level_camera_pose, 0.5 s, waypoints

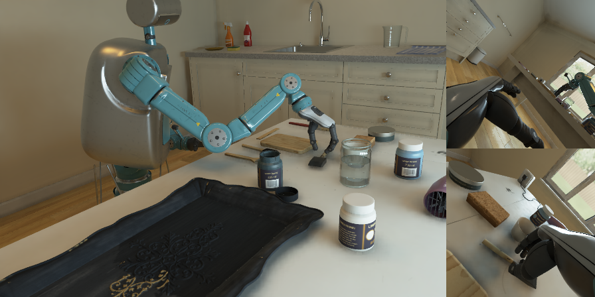R 285 422 1132, 0 100 0, 82 0 -57, 25, tips 15 27 125, 21 66 126, 4 67 125. L -97 528 1509, 33 -1 -95, -95 2 -33, 96, tips 15 12 123, 21 -106 124, 4 -106 125. Camera 1220, -2 34 94, 100 7 0
R571606533500600500582500443025t500500500i500500500m500500500 L476632627533499405405502467096t500500500i500500500m500500500

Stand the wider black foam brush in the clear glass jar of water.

R575606540501600500587499451025
